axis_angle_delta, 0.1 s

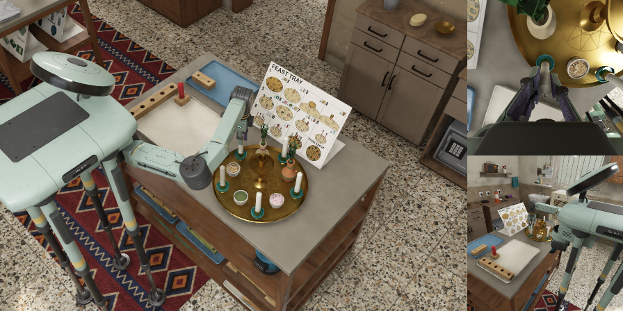R 635 -243 924, 0 0 -100, -87 -49 0, 18. Base. Camera -315 -1086 2377, 46 43 -78, 69 -73 1

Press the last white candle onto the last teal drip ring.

position: 0.0 0.0 0.4; gripper: 1.0
base: 0.0 0.0 0.0
